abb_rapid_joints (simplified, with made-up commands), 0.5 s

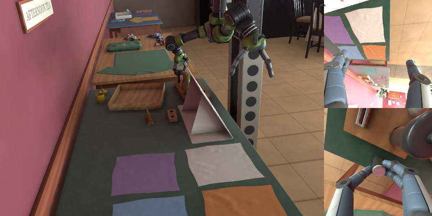R joints 17 -25 98 -30 -101 -47, 206 -315 67, 0 0 -100, 85 53 0, 20, tips 0 -19 144, 12 18 147, -12 19 146. L joints 87 -20 139 -30 -88 -97, 66 556 343, 19 42 -89, -97 23 -9, 126, tips 0 75 145, 12 -74 147, -12 -74 147. Torso joints 840. Base. Camera 511 1633 743, -7 -90 -42, -99 11 -7
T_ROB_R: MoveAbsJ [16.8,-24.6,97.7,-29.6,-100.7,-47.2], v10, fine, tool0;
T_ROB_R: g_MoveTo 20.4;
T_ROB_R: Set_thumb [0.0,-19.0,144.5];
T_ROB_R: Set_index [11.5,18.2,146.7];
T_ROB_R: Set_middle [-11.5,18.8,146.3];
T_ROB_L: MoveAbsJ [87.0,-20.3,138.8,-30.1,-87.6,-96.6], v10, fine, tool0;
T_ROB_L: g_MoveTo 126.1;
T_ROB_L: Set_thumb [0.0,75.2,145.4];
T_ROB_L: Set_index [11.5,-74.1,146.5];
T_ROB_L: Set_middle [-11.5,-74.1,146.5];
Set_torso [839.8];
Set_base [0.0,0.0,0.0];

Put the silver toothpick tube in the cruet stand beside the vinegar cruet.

T_ROB_R: MoveAbsJ [15.9,-25.6,102.2,-31.2,-102.4,-51.4], v40, fine, tool0;
T_ROB_R: g_MoveTo 5.4;
T_ROB_R: Set_thumb [0.0,-4.2,138.7];
T_ROB_R: Set_index [11.5,4.3,141.7];
T_ROB_R: Set_middle [-11.5,7.4,141.9];
Set_base [-0.1,-0.1,0.0];
